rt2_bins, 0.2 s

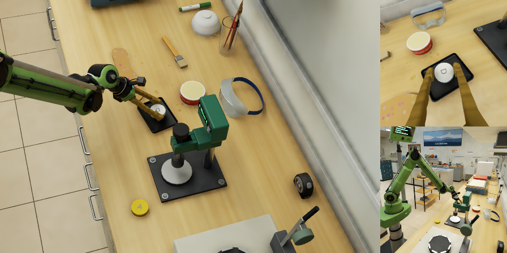R 754 349 38, 67 -11 -73, -16 -99 0, 51. Camera 394 -739 1500, 24 54 -80, 95 -31 8

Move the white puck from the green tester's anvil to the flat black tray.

0 128 128 121 128 128 128 141
